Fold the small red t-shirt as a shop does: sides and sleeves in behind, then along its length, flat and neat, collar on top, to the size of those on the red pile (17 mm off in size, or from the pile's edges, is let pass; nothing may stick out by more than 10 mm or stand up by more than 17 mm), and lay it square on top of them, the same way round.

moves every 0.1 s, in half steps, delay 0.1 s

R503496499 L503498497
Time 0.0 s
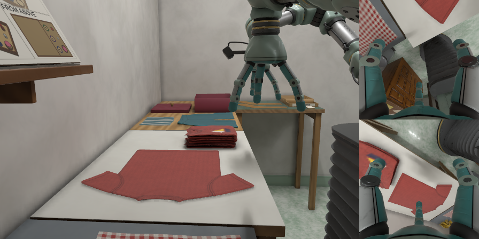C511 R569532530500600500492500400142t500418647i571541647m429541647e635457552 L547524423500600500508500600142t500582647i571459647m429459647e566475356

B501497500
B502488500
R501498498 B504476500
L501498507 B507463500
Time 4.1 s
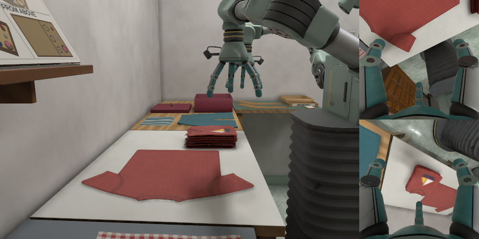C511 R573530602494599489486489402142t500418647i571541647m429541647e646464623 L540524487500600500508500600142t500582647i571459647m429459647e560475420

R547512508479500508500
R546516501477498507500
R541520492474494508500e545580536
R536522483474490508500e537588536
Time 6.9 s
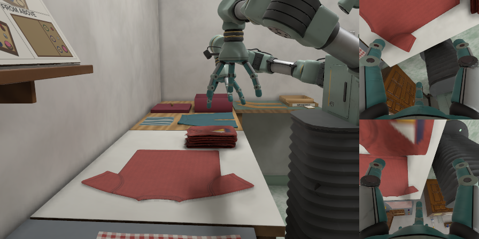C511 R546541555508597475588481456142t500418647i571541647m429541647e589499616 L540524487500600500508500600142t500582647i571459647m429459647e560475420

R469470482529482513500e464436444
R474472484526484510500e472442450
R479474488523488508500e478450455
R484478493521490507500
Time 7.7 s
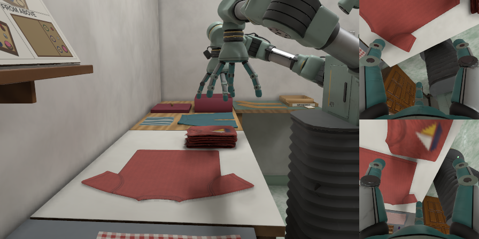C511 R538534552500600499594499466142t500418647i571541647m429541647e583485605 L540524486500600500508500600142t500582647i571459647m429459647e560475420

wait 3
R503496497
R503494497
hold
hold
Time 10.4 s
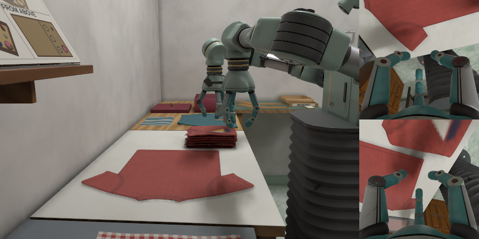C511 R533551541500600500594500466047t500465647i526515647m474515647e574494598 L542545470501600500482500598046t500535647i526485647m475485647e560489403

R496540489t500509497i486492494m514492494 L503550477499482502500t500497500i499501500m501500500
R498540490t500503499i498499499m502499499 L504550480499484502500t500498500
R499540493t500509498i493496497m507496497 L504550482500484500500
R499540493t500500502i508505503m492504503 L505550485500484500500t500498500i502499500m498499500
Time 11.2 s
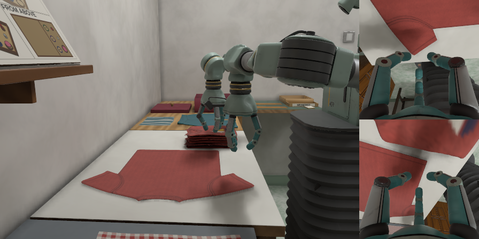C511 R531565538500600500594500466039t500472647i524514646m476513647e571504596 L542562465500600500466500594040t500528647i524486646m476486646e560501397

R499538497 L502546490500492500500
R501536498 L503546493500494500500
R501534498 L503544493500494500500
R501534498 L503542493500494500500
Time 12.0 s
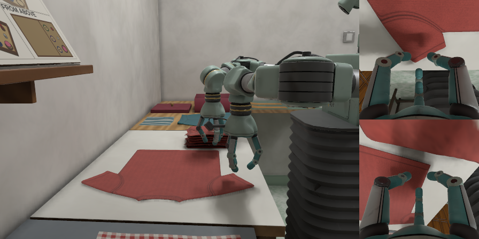C511 R531576538500600500594500466039t500472647i524514646m476514647e570510596 L542575463500600500460500592040t500528647i524486646m476486646e560509395

R503524499 L503530499500496500500
R502522501 L503526499
R502518501 L501522498500496500500
R502512501 L503514499
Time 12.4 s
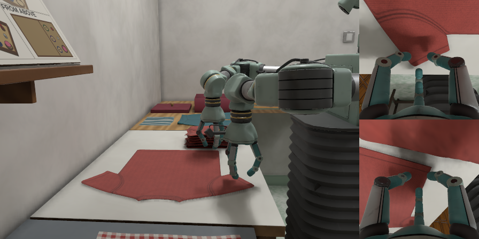C511 R531580538500600500594500466039t500472647i524514646m476514647e570513596 L542580462500600500458500591040t500528647i524486646m476486646e559513395

hold
L502502501
hold
L502498501
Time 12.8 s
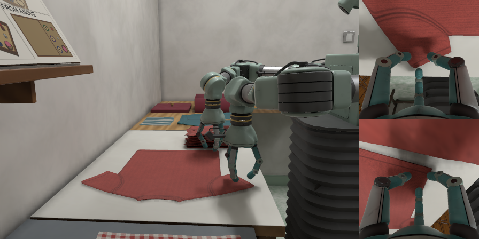C511 R531582538500600500594500466039t500472647i524514646m476514647e570514596 L542582462500600500457500590040t500528647i524486646m476486646e559514395

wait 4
L504494500
hold
hold
hold
R502498501
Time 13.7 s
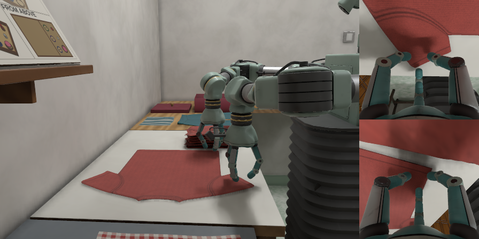C511 R531582538500600500594500466039t500472647i524514646m476514647e570514596 L543581462500600500457500591040t500528647i524486646m476486646e559514395

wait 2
R502500501 L500500500
R501504503 L498504499
R501508503 L496510498
R501512503 L496514498
R502512501 L496514498
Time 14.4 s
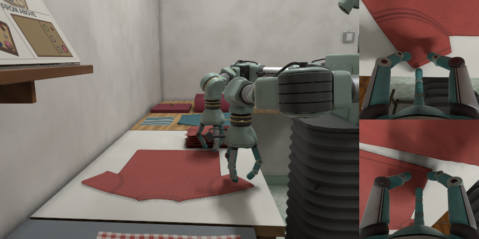C511 R531582538500600500594500466039t500472647i524514646m476514647e570514596 L542582462500600500457500590040t500528647i524486646m476486646e559514395

R502510501 L498510499
R502508501 L500508500
R502506501 L502506501
R503506499 L502506501
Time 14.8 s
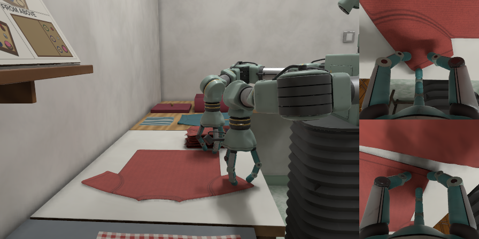C511 R530585538500600500594500466039t500472647i524514646m476514647e570516596 L541584462500600500457500591040t500528647i524486646m476486646e559516395

R503506499 L502506501
R503506499 L503506499
R502506501 L503506499
R502506501 L503506499
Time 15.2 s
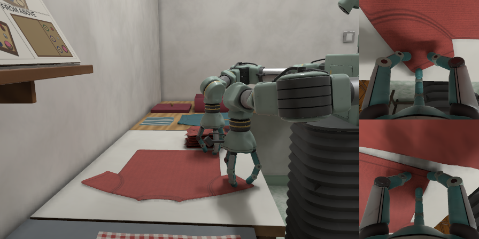C511 R530586538500600500594500466039t500472647i524514646m476514647e570516596 L541586462500600500458500591040t500528647i524486646m476486646e559516395

R502506501 L502506501
L500506500
Rt500499500
R502504501m499501500
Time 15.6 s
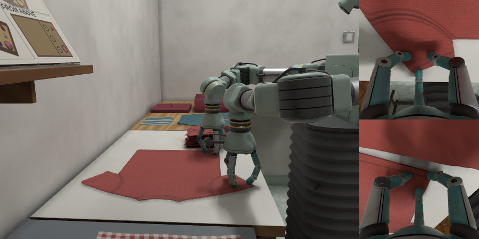C511 R530586538500600500594500466039t500472647i524514646m476514646e570517596 L541586462500600500457500591040t500528646i524486646m476486646e559517395

L503504499
Li500500501
L503504499m499501501
hold
Ri500500501
Rm499501501
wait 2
Rt500504500i495497500m504498500 Lt500495500i496502500m504502500
hold
Rt500505500 Lt500495500i495503500m504502500
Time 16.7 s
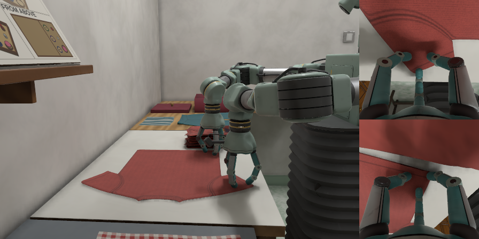C511 R530586538500600500594500466034t500475646i521512647m478513646e570517596 L541586462500600500457500591034t500525647i522487647m478487646e559517395

Rt500505500i496497500m504498500 L503504499t500495500i496502500m504502500
Ri496497500m504498500 L503502499t500495500i496502500
Rt500505500i496498500m504498500 Lt500495500i496502500m503502500
Rt500505500i496498500m504498500 L503504499t500495500i496502500m503502500
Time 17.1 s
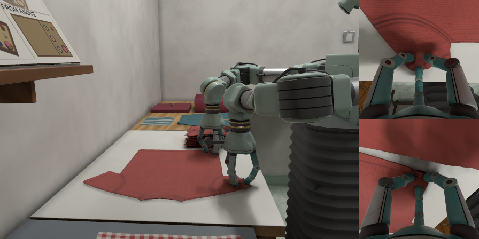C511 R530586538500600500594500466026t500479646i517510647m481511646e570517596 L541586462500600500458500591025t500520647i518490646m481489646e559517395

R504502502i496498500m504498500 Lt500495500i496502500m503502500
Rt500504500i496498500m504497500 Lt500495500i496502500m503502500
R504504502t500504500i496498500m504497500 Lt500495500i496502500m503502500
Rt500504500i496498500m504497500 Lt500495500i496502501m503502501
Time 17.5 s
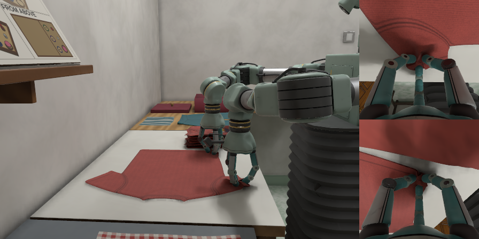C511 R530586538500600500594500466017t500484646i513507646m484509647e570517596 L541586462500600500458500591016t500515647i513492646m485491646e559517395

Rt500505500i496497500m505497500 Lt500495500i496503501m503502501
Rt500505500i496497500 Lt500494500i496503500m504502500
Rt500505500i496497500m505497500 Lt500494500i495503500m505503500
Rt500505500i495497500m501500500 L503504499t500498499i494503499
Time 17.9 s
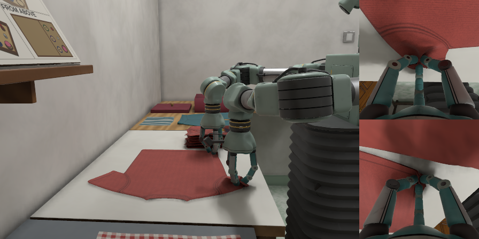C511 R531586538500600500594500466008t500490647i509505647m487507647e570517596 L541586462499600500458500591007t500510648i510494647m488493647e559517395

Rt500506499i495497499 Li494504499m505503500
R502504501t500502499i497498499m503499499 Li498501499m506503499
Rt500510494i487492492m514492493 L504504500t500494497i493504496m506503496
Rt500518489i478486483m524487485 Lt500485493i483509489m516508490
Rt500524485i471482476m528484479 Lt500478487i473515479m525513481
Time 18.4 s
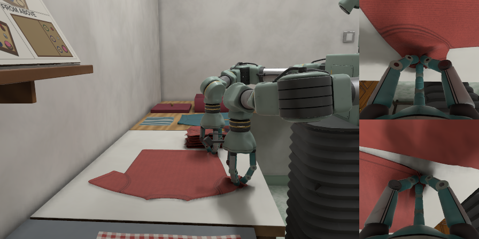C511 R530586538500600500594500466003t500491647i507505647m490505646e570517596 L541586462500600500457500590004t500510647i509496648m491496647e559517395

Lt500476485i471517476m527514479
hold
hold
hold
R504504502 L503504499
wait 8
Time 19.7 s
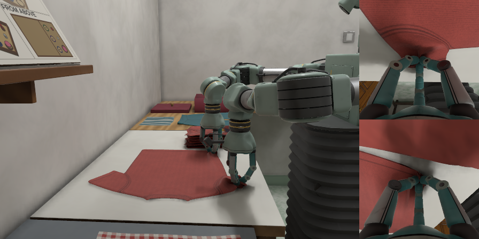C511 R530586538500600500594500466002t500492647i507505647m491504646e570517596 L541586462500600500458500591001t500508646i508496647m492497646e559517395

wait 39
R504500500 L505500498
R509496500 L508494497
R512490499 L511488496
R514484498 L513480495
R517480497 L513476495
R517480497 L515474496
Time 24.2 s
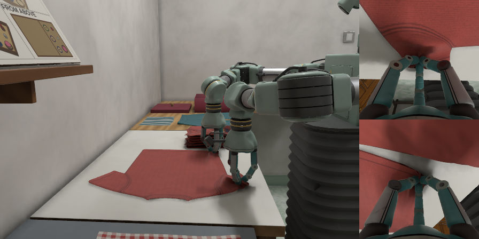C511 R532585538500600500594500466002t500492647i507505647m491504646e570516596 L542585461500600500457500590001t500508646i508496647m492497646e559516394

R519482496 L515476496
R520486494 L518480495m522509483
R524488491 L520482494
R526490490 L524484491
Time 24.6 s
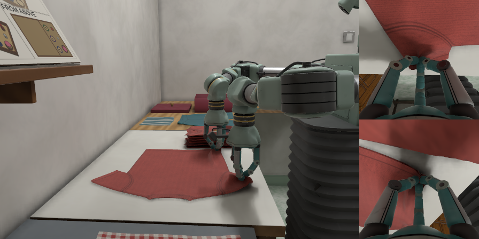C511 R535582537500600500594500466002t500492647i507505647m491504646e570515597 L545581461500600500458500591000t500508646i507495647m495501643e560514393

R529492489 L526484490
R529492489 L529486489t500478486i472517477
R532492488 L529486489
R533492486 L532488488
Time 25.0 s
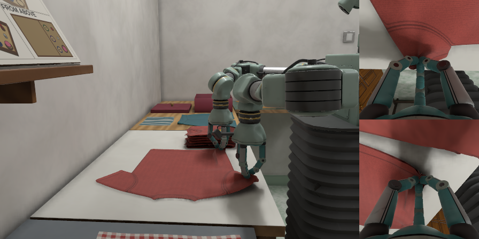C511 R539581535500600500594500466002t500492647i507505647m491504646e571514597 L549579459500600500457500591000t500508646i507495647m494501644e562513391

R534492487 L533488486
R535492485 L535490485
R535492485 L536490483
R536494483 L538490484
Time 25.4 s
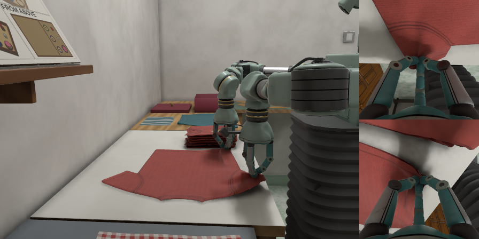C511 R543581533500600500594500466002t500492647i507505647m491504646e571514597 L553578457500600500457500590000t500508646i507494647m494501644e563512389

R536494483 L539490482
R536496483 L537492481
R536496483 L537492481
R536496483 L536494483
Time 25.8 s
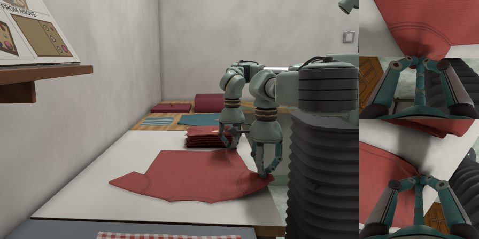C511 R548580530500600500594500466002t500492647i507505647m491504646e570514597 L558577454500600500458500591000t500508646i507494647m494501644e565512386

R535496485 L535494485
R533496486 L535496485
R530498487 L533496486
R528498486 L531496485
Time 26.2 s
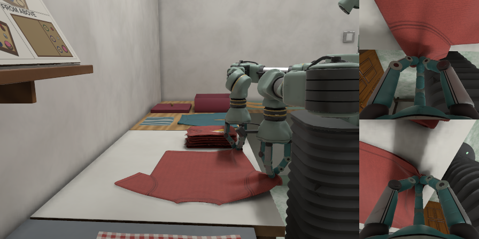C511 R554580528500600500594500466002t500492647i507505647m491504646e570515596 L564576452500600500457500591000t500508646i507494647m494500644e568512382

R525498487 L527496488
R522498490 L525496489
R516496494 L517498492
hold
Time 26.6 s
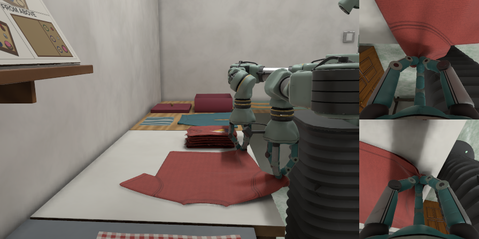C511 R557580526500600500594500466002t500492647i507505647m491504646e569515595 L567576450500600500457500591000t500508646i507494647m494500644e569512381

L505498498
hold
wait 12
L497494503
R499496502499500497500 L492488503501500498500
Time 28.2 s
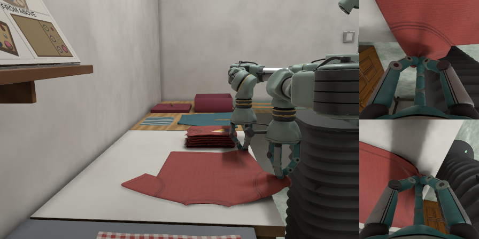C511 R558580526500600500594500466002t500492647i507505647m491504646e569515595 L568576449500600500457500591000t500508646i507494647m494500644e570512380

R498494504500500496500 L487484505
R496494505 L484480506
R496492505500500496500 L480478506499500497500
R495492506499500493500 L477476507499500497500
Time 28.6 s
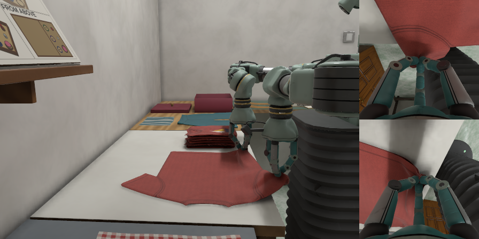C511 R557579526502600500594498466002t500492647i507505647m491504646e569515595 L565574450501600500457500590000t500508646i507494647m494500644e570511381

R495492506499500493500 L474476508
R495492506499500493500 L472474509500500496500
R493494506499500493500 L470474508
R493494506500500491500 L468472508500500496500
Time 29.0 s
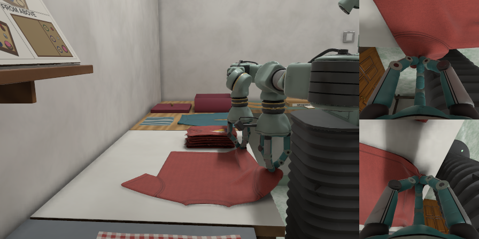C511 R556578527506600499594494466002t500492647i507505647m491504646e569515595 L562571451503600500458502591000t500508646i507494647m494500644e569509382

R493494506498500490500 L465472509500500496500
R494494504498500490500 L463470510498500495500
R494494504498500490500 L460470511499500493500
R492494503498500490500 L458468510498500490500
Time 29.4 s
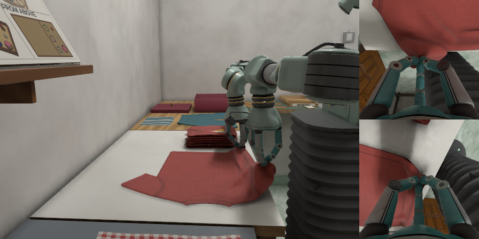C511 R555578528511599498593489466002t500492647i507505647m491504646e569514595 L555566453506600499458503591000t500508646i507494647m494500644e567505385

R492494503499500488500 L457466509498500490500
R492494503499500488500 L455466508498500490500
R492494503499500488500 L452468509498500490500
R492494503499500488500 L452474509499500488500
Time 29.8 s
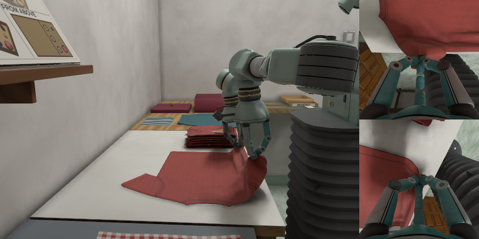C511 R553577528517599498593483466002t500492647i507505647m491504646e569514595 L549562454511599498458506591000t500508646i507494647m494500644e565503388

R492496503499500488500 L450480508499500488500
R492496503499500488500 L450488508499500488500
R492498503499500488500 L450498508498500490500
R491498505499500488500 L448508508498500490500
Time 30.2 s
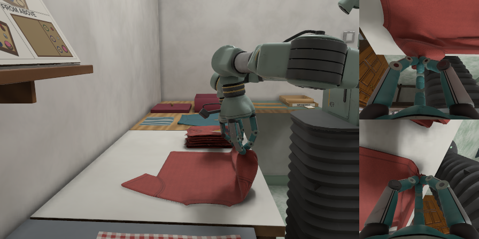C511 R552577528524597497591477467002t500492647i507505647m491504646e568514594 L541560455518598498458510590000t500508646i506494647m494500644e562500394

R491500505499500488500 L450516508498500490500
R492502503499500488500 L448522509499500488500
R490502502498500490500 L450528508499500488500
R490504502498500490500 L453530507498500490500
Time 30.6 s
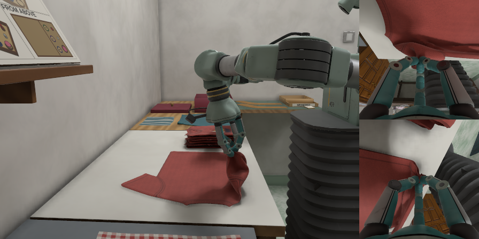C511 R550577529530595496590471467002t500492647i507506647m491504646e568515592 L533563456524597497459513590000t500508646i506494647m494500644e558501400

R490504502498500490500 L457530507499500493500
R492504503499500488500 L460530506499500493500
R493504501499500488500 L464530506
R493504501500500489500 L467530505498500495500
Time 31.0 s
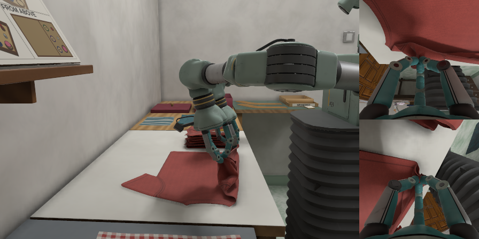C511 R549578529534594495588466467002t500492647i507506647m491504646e567515591 L527567457529596496460516590000t500508646i506494647m494500644e555503405

R493506501500500491500 L470530504
R493508501500500491500 L472530505499500497500
R495508502499500493500 L474532504499500497500
R495510502499500493500 L479532504
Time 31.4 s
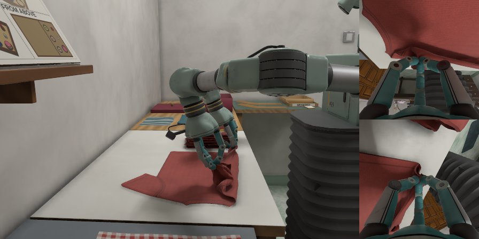C511 R548579529539592495586461467002t500492647i507506647m491504646e566516589 L522572458531595496460517590000t500508646i506494647m494500644e553505410

R495510502499500493500 L481530504499500497500
R495510502499500493500 L483530503
R495508502499500493500 L486528502501500498500
R495508502499500493500 L486526502501500498500
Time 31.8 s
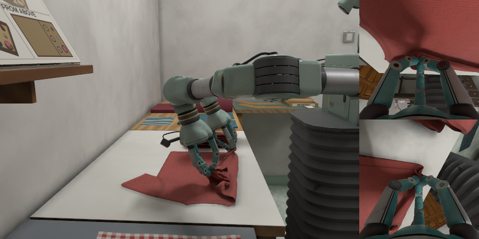C511 R547581529543590494584458467002t500492647i507506647m491504645e565517588 L518577459532594495461518590000t500508646i506494647m494500644e551509414

R497508501 L488524501
R497508501500500496500 L490520502
L496514500
L497506501500500500500
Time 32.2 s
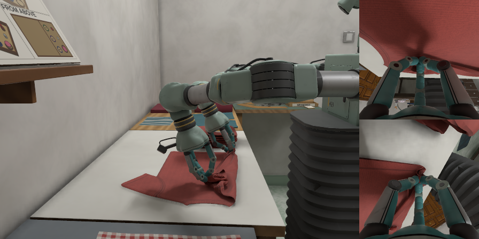C511 R546583530546589494583455468002t500492647i507506647m491504645e564518586 L516582459533594496461518590000t500508647i506494647m494500644e550512417

hold
hold
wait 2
L510492498
R503498499501500503500 L517486497499500502500
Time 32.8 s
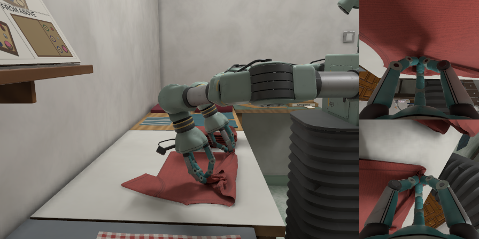C511 R546583530546589494583455468002t500492647i507506647m491504645e564518586 L516582459534594496461518590000t500508647i506494647m494500644e550512418

R503496499500500504500 L524478495500500504500
R504496500501500507500 L529472493501500507500
R504496500500500509500 L535468491500500509500
R504496500500500509500 L539466491500500509500
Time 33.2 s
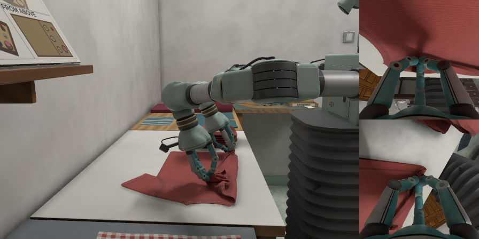C511 R546583530545589494584456468002t500492647i507506647m491504645e565518586 L518580458532595496460518590000t500508646i506494647m494500644e551511414

R503498499501500512500 L543464491500500511500
R503498499501500512500 L545464492500500511500
R503496499501500512500 L548462491501500512500
R504496500501500512500 L548464491501500512500
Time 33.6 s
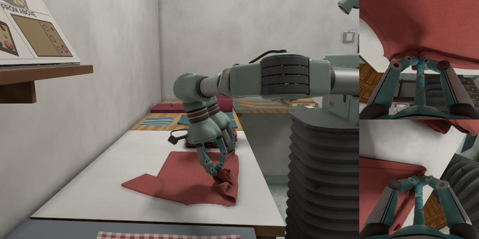C511 R546583529540592494586461467002t500492647i507506647m491504645e565518588 L524575457527596496460515590000t500508646i506494647m494500644e554507407

R504496500501500512500 L548464491501500512500
R504498500502500514500 L548468491501500512500
R505498498502500514500 L545470492501500512500
R503498499502500514500 L541474492502500510500
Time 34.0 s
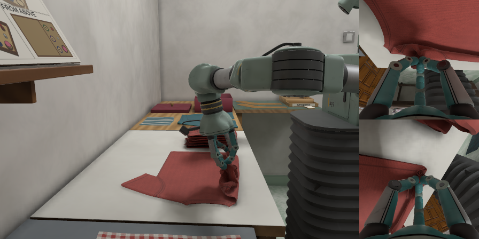C511 R546583529534594495588466467002t500492647i507506647m491504646e566517589 L531570456520598496459512590000t500508646i506494647m494500644e558505400

R503498497502500514500 L536476492502500510500
R503496499502500514500 L529482493
R503498499502500516500 L517490497501500507500
R504496500500500515500 L502500501
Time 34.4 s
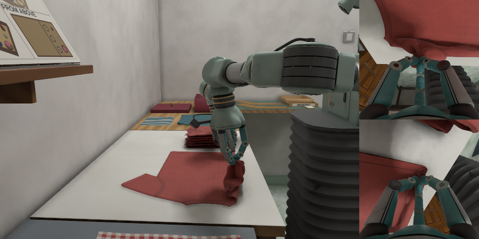C511 R546583529527596497591474467002t500492647i507506647m491504646e567517591 L536567455515599497458509590000t500508646i506494647m494500644e561503394

R504498500500500515500 L488510503500500504500
R504498500501500513500 L479516504500500504500
R503500499502500514500 L474522504500500504500
R503500499502500514500 L474524504501500507500
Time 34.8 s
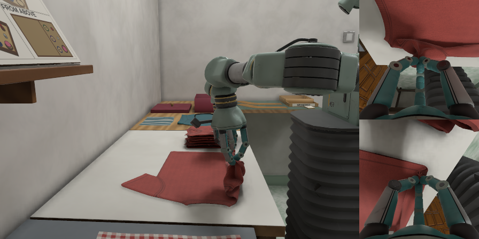C511 R546583529519598497592481467002t500492647i507506647m491504646e568517593 L535568455513599498458507590000t500508646i506494647m494500644e561504394

R504498500502500514500 L472528505500500509500
R504498500502500514500 L472530505502500510500
R504498500501500512500 L472532505500500509500
R504500502501500512500 L472534503502500510500
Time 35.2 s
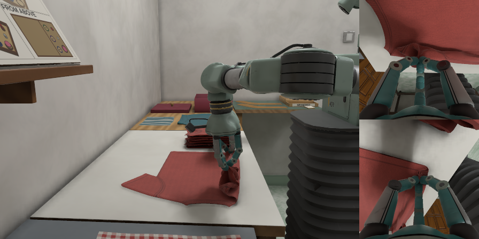C511 R546583529511599498594489466002t500492647i507506647m491504646e568516594 L530573455508600498458505591000t500508646i506494647m494500644e559507395

R502500501502500510500 L474534504500500509500
R502502501502500510500 L477534503500500509500
R503500499502500510500 L481532504501500507500
R503500499500500509500 L483530503501500507500
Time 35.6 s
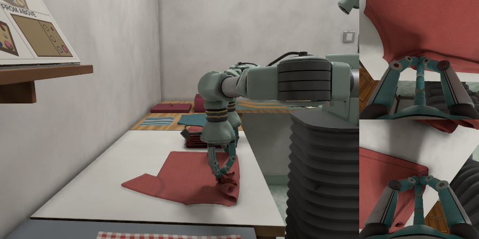C511 R546583529506600499594494466002t500492647i507506647m491504646e569516594 L526578456505600499458503591000t500508646i506494647m494500644e559510396

R504500500500500509500 L488528503501500507500
L490522502
R502498501500500504500 L493514501
R502498501501500503500
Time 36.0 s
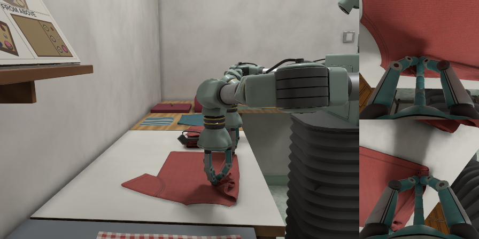C511 R546584529501600500594498466002t500492647i507506647m491504646e569516595 L523582456501600499458501591000t500508646i506494647m494500644e558513397

hold
hold
hold
hold
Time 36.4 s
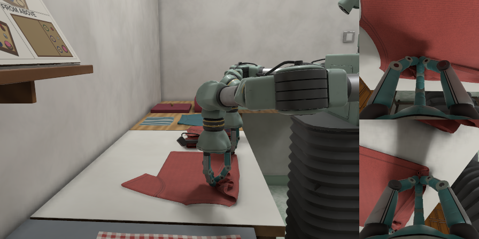C511 R546584529500600500594500466002t500492647i507506647m491504646e569516595 L523583456500600499458501591000t500508646i506494647m494500644e558513397

hold
Rt500520487i475484480m522488483 Lt500481488i476516480m520508485
Rt500506494i489492490m510495492 Lt500494494i490508490m507501494
Rt500491499i506502498m495504500 Lt500509499i507499498m492492501
Rt500486500i513506499m489508501 Lt500513500i514495500m486488503
Rt500485501i514507500m487509502 Lt500516501i515494501m485487504
Rt500491501i510506502 Lt500510501i510495502m490492503
